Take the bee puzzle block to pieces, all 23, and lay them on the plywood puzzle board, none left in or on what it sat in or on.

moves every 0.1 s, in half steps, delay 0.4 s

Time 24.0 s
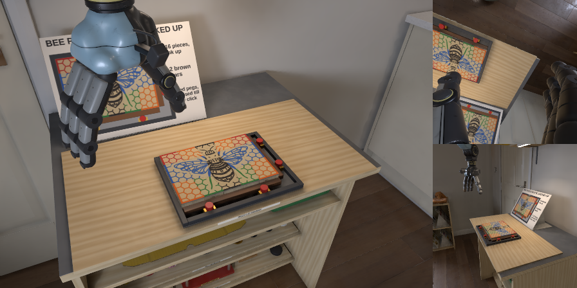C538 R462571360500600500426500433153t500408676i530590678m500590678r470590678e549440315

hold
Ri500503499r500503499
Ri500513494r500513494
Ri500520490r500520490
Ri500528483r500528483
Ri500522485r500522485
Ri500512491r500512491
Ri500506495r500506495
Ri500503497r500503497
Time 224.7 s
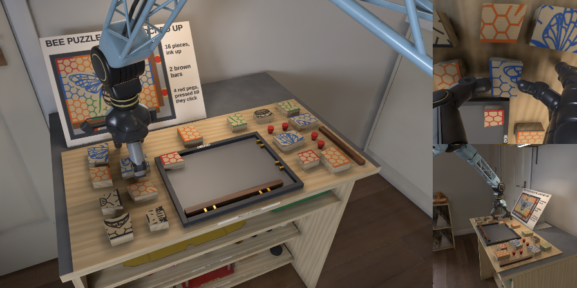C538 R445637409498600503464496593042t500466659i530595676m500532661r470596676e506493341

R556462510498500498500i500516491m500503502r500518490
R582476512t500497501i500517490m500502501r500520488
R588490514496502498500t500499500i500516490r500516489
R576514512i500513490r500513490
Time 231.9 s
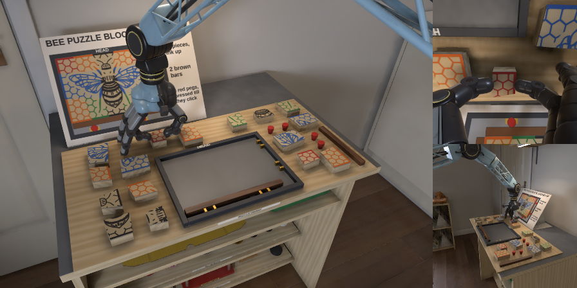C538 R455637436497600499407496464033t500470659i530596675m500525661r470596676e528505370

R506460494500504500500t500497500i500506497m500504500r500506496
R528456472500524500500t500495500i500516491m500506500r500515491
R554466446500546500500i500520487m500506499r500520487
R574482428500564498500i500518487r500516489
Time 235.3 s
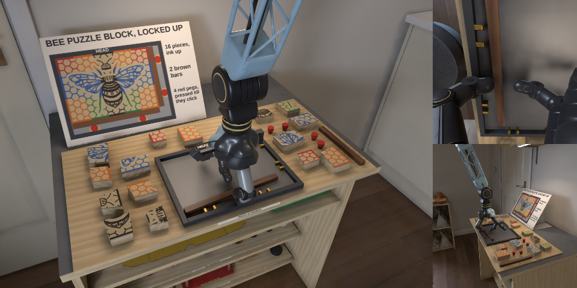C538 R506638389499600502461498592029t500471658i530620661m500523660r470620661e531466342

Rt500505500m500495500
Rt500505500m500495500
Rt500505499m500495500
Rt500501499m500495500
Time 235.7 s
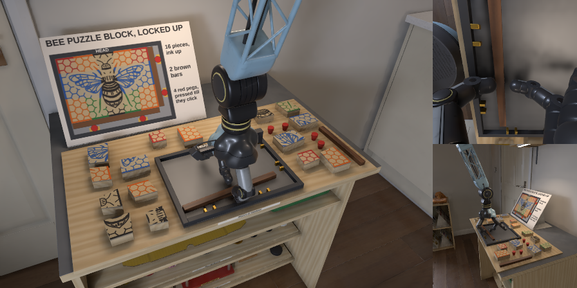C538 R506639390499600502461498592020t500475658i530620661m500518660r470620661e531466342

Rt500503498i500503497m500495497r500503497
Ri500502498r500502498
Rt500504498i500501499m500494496r500501499
Rm500494498r500501499
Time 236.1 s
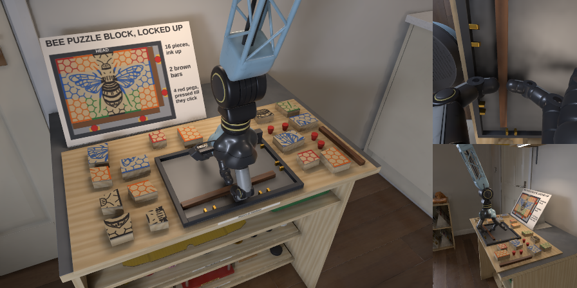C538 R506639390499600502461498592010t500479658i530620661m500512661r470620661e531467343

Rt500505498i500501499m500494497r500501499
Rm500493497r500501499
hold
R500488498t500506498i500501499m500491496r500501499
R500466498
R488446498500496500500t500507497m500490495
R470438498500486500500t500508496i500502498m500488494r500502498
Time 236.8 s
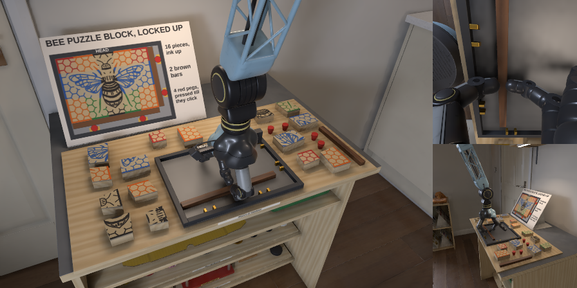C538 R506639390499600502461498592009t500480658i530616664m500511660r470616664e531467343

R440452498500470500500
R410476494500452500500t500509495i500502498m500487492r500502498
R388496490502442500500
R378502490502438502500t500510495i500504497m500485491r500503497
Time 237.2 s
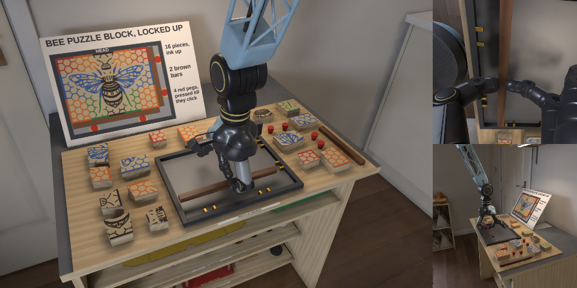C538 R504632390499600502459498591008t500480659i530614666m500511661r470614666e532463339

R380500490502438502500
R384500492500438502500t500511494i500504497m500484490r500504497
R382502490500438504500
R382500490502438504500i500502499m500482489r500504497
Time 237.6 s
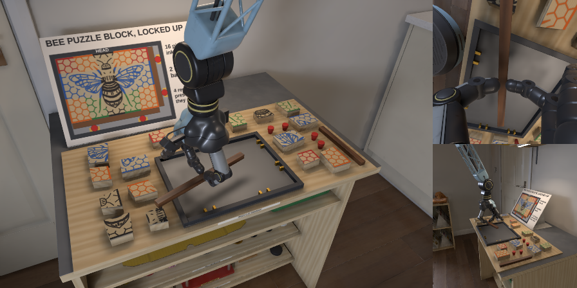C538 R486627388498600502432497573008t500480659i530610669m500511661r470610669e530462336

R380498488502440504500t500512493m500482488e464542508
R378498486500440504500e464546510
R378498488500438504500t500513492i500499500m500480487r500502498
R382496494500438504500
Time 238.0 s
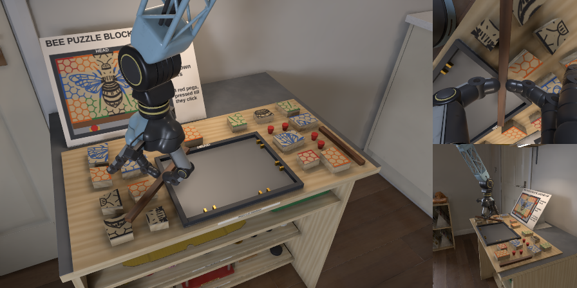C538 R462627386496600501407496537008t500480659i530611668m500511661r470610669e523469338

R386502492500442504500t500514492i500496502m500479486r500502498
R396516490500446504500i500493504m500478485
R424534490500458504500t500515491i500492505r500504497
R462554496500478502500i500492505m500477484r500504497
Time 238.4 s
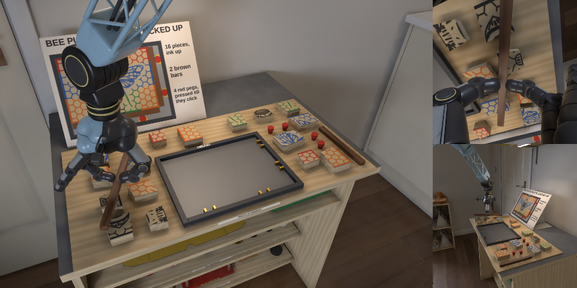C538 R437627384495600499400495494008t500480659i530611668m500511661r470608670e516479340

R490558500i500493504
R500546502t500516490m500476483r500504497
R500524502
Ri500497501r500505497
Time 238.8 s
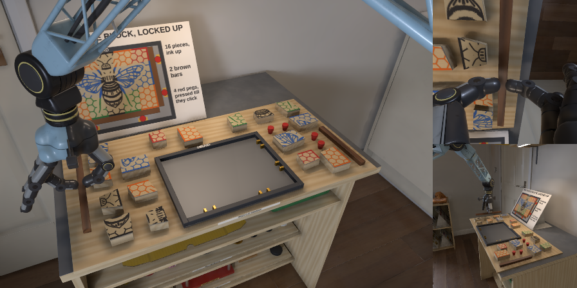C538 R419631381494600497408493461007t500480659i530604672m500511661r470605672e508492344

hold
Ri500497501
hold
Rt500512493m500481488r500500499
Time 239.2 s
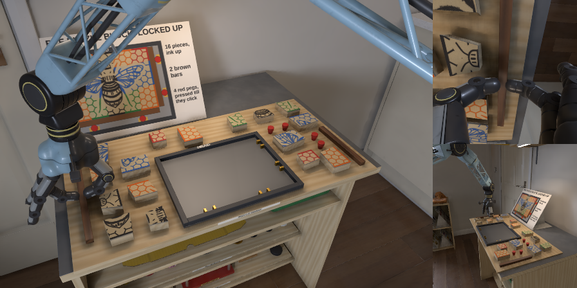C538 R418639382494600497408493460007t500480659i530599675m500511661r470603673e506499345

R502502500t500504498m500493497r500499501
Rt500499500i500501500m500500501
R502502502m500501500r500498501
Rt500498500r500499500
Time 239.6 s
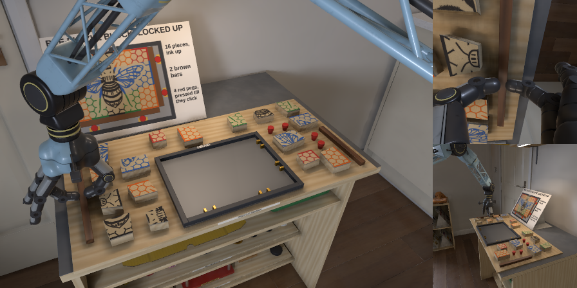C538 R418639382494600497408493460007t500480659i530596676m500511661r470608670e506499345

Rm500502499
R500496500t500496500m500504499r500499501
R498480498t500494500i500509495m500509500r500504498
R498458498t500492500i500516490m500511500r500512492
